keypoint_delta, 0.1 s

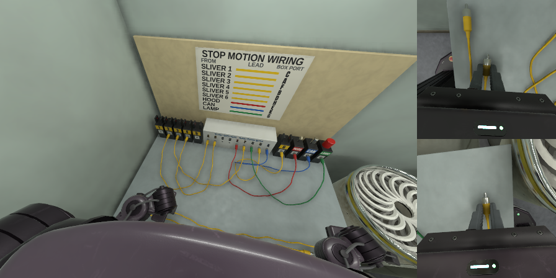R 446 652 -7, 25 97 -7, -22 -2 -98, 13. L -188 659 131, -25 97 8, 29 0 96, 13. Base. Head 10 52. Camera 679, 0 79 62, 100 0 0

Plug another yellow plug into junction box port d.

R502477518495501484502501509 L504484508497500492505501516 B500500500
